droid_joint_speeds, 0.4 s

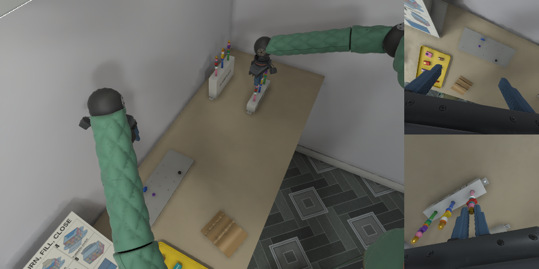R joints 58 87 -77 83 90 -70 22, 606 -859 173, 0 0 -100, 43 90 0, 11. L joints 71 0 -52 70 56 -116 55, 888 -150 421, 0 0 -100, 0 -100 0, 110. Torso joints 836. Base. Camera 501 206 1123, 22 -56 -80, -94 -33 -2

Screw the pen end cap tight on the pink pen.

[0.19, 0.00, -0.20, -0.01, 0.03, 0.01, 1.95, 0.92, 0.00, 0.00, 0.00, 0.00, 0.00, 0.00, 0.00, 0.00, -0.001, 0.000, 0.000, 0.000]
